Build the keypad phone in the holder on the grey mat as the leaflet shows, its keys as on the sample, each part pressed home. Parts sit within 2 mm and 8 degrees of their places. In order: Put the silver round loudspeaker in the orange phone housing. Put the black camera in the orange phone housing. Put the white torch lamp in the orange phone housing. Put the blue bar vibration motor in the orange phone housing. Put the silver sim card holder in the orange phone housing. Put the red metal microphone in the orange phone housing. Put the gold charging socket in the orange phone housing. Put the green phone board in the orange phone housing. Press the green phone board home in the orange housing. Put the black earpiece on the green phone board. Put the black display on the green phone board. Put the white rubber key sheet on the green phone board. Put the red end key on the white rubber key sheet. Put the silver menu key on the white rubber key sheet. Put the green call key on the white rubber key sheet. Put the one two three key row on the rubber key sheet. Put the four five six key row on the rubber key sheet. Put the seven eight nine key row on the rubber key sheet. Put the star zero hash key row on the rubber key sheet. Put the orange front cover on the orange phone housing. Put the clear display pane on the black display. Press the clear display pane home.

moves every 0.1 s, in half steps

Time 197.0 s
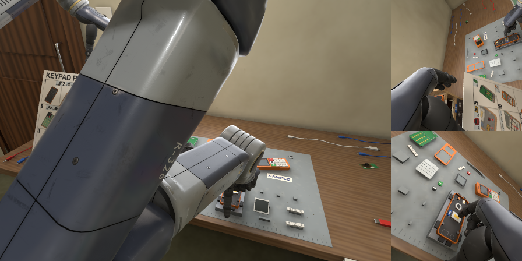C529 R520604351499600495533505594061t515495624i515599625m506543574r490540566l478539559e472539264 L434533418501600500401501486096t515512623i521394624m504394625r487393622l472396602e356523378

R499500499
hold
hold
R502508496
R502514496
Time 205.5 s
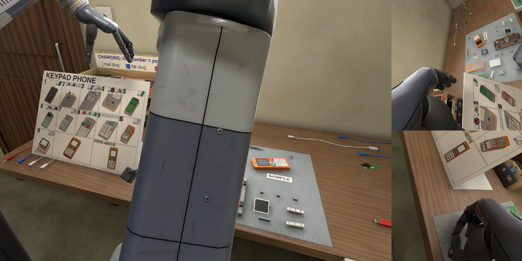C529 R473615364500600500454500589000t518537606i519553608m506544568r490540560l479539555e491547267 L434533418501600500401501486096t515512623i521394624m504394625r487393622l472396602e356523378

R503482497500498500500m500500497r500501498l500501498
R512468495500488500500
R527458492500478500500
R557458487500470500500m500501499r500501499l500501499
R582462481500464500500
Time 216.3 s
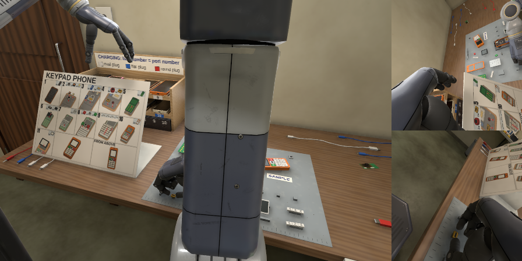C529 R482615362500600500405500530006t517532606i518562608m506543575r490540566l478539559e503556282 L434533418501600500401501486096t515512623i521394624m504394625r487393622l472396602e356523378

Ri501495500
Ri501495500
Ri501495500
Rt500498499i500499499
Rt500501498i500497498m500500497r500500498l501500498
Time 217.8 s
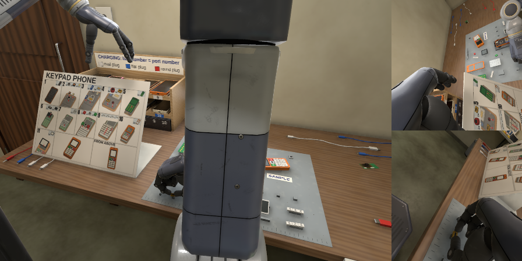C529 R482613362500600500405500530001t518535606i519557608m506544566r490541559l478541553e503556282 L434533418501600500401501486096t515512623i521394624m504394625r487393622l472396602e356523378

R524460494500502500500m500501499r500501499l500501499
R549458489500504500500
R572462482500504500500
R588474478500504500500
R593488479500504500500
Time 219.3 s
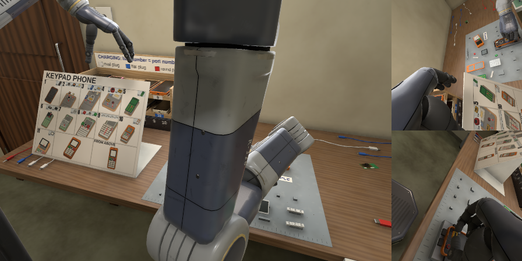C529 R518610354500600500407500537001t518535606i519557608m506544564r490541558l478542552e498557289 L434533418501600500401501486096t515512623i521394624m504394625r487393622l472396602e356523378

R501508499
R502514496
hold
R500502497500502500500
hold
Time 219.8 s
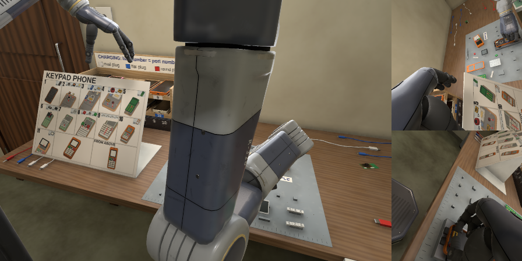C529 R519611354500600500407500538001t518535606i519557608m506544564r490541558l478542552e498557289 L434533418501600500401501486096t515512623i521394624m504394625r487393622l472396602e356523378

R500500497500500500500
hold
R499500499
hold
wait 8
Rt501503499i500496498r500501499
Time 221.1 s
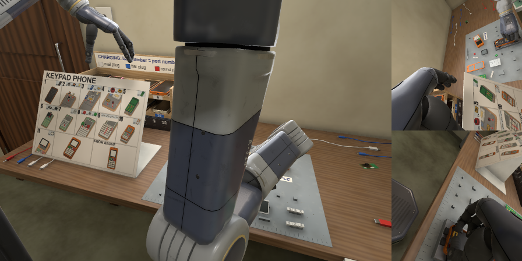C529 R518611354500600500407500538001t518535606i519557608m506544564r490541558l478542552e498557289 L434533418501600500401501486096t515512623i521394624m504394625r487393622l472396602e356523378

Rt500502499i500498499
Rt500499500i500501500r500499500
Rt500498500i500502500r500499501
Rt500497500i500503500
Rt500499500
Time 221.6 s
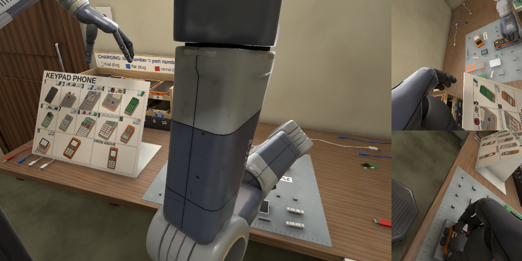C529 R518612354500600500407500538004t518532606i519558607m506544564r490541558l478542552e498557289 L434533418501600500401501486096t515512623i521394624m504394625r487393622l472396602e356523378

hold
R499492499
R499480499t500499500i500503501
R507472496499500496500t499491500i499512500m500499504r500500502l500499501
R520466490496500493500t498484502i497519500m500500506r500498503l501498505
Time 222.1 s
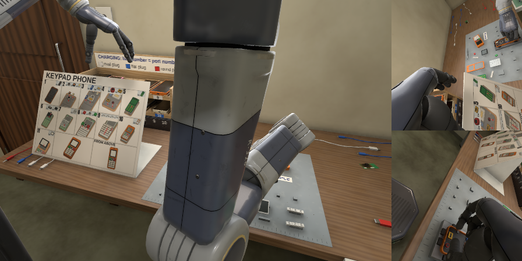C529 R520607354502600499407502538012t517528606i518566608m506544566r490541559l478541552e498557288 L434533418501600500401501486096t515512623i521394624m504394625r487393622l472396602e356523378

R537472481496500493500t497483508i497524512m500500506r500499506
R551484473t499482516i498526518m500500506l500499502
R545494476t500477516i499521515l500500502
R531498483t500481509r500500502
R515500490t500488502r500500502
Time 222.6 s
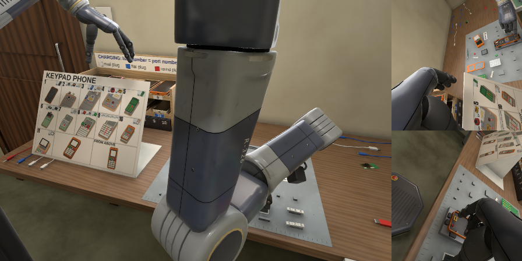C529 R530604349504600498407505538059t516497624i515599626m506544574r490540565l478540557e498558293 L434533418501600500401501486096t515512623i521394624m504394625r487393622l472396602e356523378

R506500495t499496500l500500502
hold
hold
R500508500
R500516500m500500501
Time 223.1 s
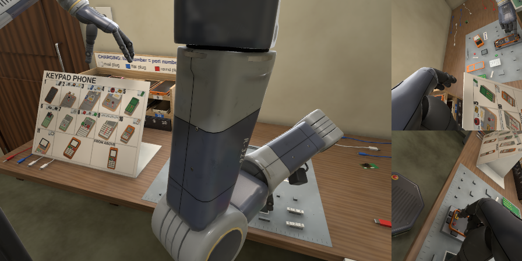C529 R530605349504600498407505538061t515495625i515599626m506544574r490540566l478540559e498558294 L434533418501600500401501486096t515512623i521394624m504394625r487393622l472396602e356523378

R500516497
R500512497
R497506497
R496502498
R496502498i500499499
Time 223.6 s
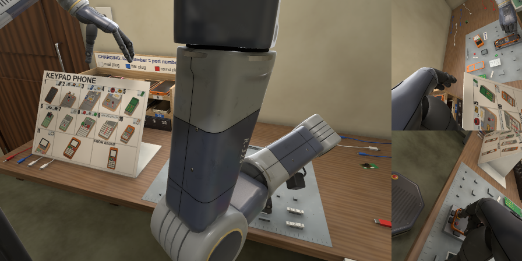C529 R530607349504600498407505538061t515495625i515598626m506544575r490540566l478540559e498558293 L434533418501600500401501486096t515512623i521394624m504394625r487393622l472396602e356523378

R497502500
R499496499
R497490497
R497482497i500501500
R500478497
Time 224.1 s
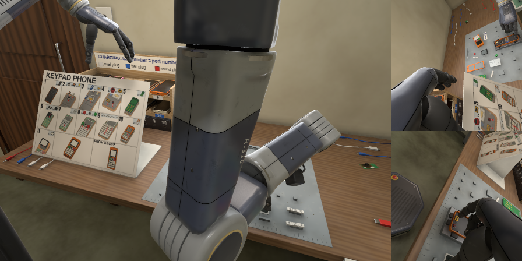C529 R529604349505600498407505537061t515495625i515599625m506544575r490540566l478540559e498558292 L434533418501600500401501486096t515512623i521394624m504394625r487393622l472396602e356523378

R500484497
hold
hold
hold
R492496521t500508500i500490499
R482492543t500511497i500486493
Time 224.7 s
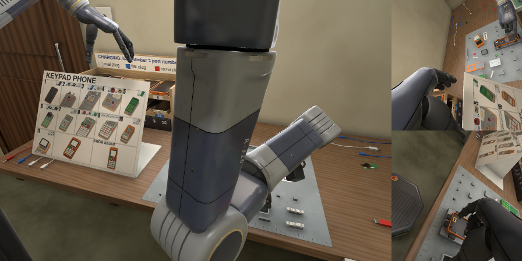C529 R528603350504600498407505538059t515496625i515597625m506544575r490540566l478540559e499558293 L434533418501600500401501486096t515512623i521394624m504394625r487393622l472396602e356523378

R469494565501498501500t500511495i500487490
R460496578t500510488i501489484
R456498587501498501500t501510484i500497492
R456498589501498501500t500504491i501496493
R456498589501498501500t500503494i500500499
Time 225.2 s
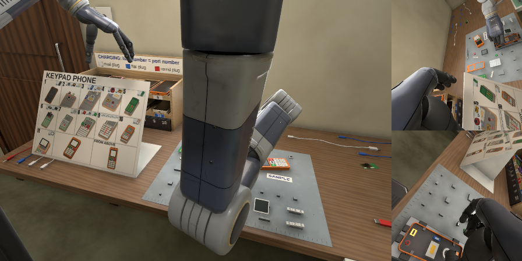C529 R518602372503600498407504536033t516514610i515580610m506544575r490540566l478540559e503559304 L434533418501600500401501486096t515512623i521394624m504394625r487393622l472396602e356523378

R456500587t499503500i500496499m500500499r500500499
R459502587503498503500t500502498i500500499m500500499r499500500
R459504587t500503500i501497498
R458506585t501500498i500501499m500500501r500500501
R455506585503498500500m500500501
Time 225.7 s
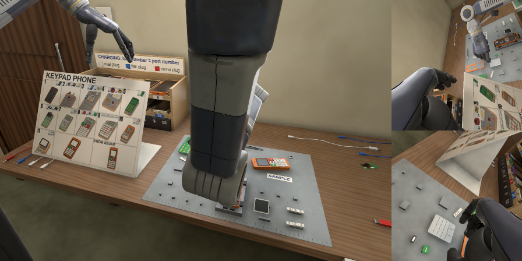C529 R506603397502600498406502534029t515517608i516577607m506544574r490540566l478540559e506557321 L434533418501600500401501486096t515512623i521394624m504394625r487393622l472396602e356523378

R455508585
R456510587503498503500
R458514585
R461520580
R469526562504498502500
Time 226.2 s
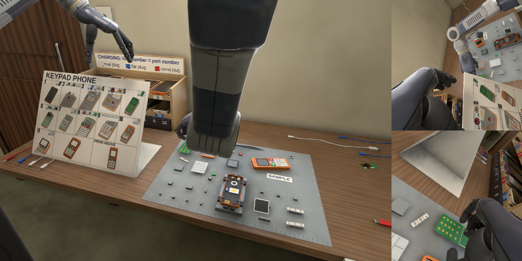C529 R494607421501600499406501533030t516516607i516578608m506544575r490540566l478540559e506549342 L434533418501600500401501486096t515512623i521394624m504394625r487393622l472396602e356523377

R479526540
R489522518
R497516503
R503508497
R503502497
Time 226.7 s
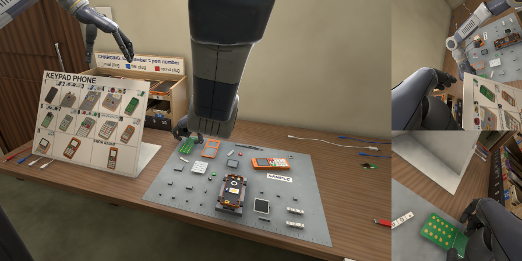C529 R490613427500600500405500532030t516516607i516578608m506544575r490540566l478540559e506545348 L434533418501600500401501486096t515512623i521394624m504394625r487393622l472396602e356523377

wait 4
R502498496
hold
R502498496
hold
hold
R502506496
